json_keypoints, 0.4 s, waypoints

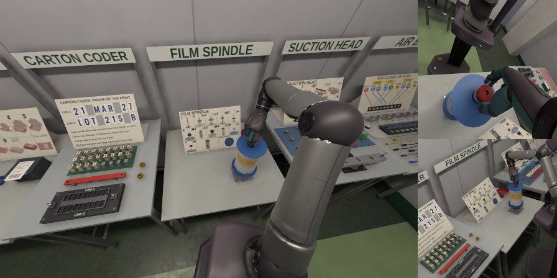R 497 62 337, 0 0 -100, -94 33 0, 53, tips 15 13 124, 24 81 126, 6 81 125, -10 41 66, -22 39 59. Base. Head 13 48. Camera 20 171 826, 65 15 -74, 22 -98 0
{"arm": {"points": [496.6, 61.5, 457.4, 531.0, 49.5, 337.4, 462.1, 74.0, 337.5], "thumb": [15.2, 12.8, 124.3], "index": [24.0, 81.0, 125.5], "middle": [6.0, 80.9, 125.2], "ring": [-10.2, 40.6, 65.9], "little": [-21.5, 38.9, 59.3]}, "base": [0.0, 0.0, 0.000], "head": [0.224, 0.838]}

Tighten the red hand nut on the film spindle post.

{"arm": {"points": [497.1, 61.3, 457.9, 520.6, 51.5, 337.8, 473.3, 71.3, 337.9], "thumb": [16.2, 31.5, 121.7], "index": [23.4, 69.8, 123.9], "middle": [6.0, 70.4, 123.6], "ring": [-10.2, 40.6, 63.9], "little": [-21.5, 38.8, 58.3]}, "base": [0.0, 0.1, 0.000], "head": [0.222, 0.838]}
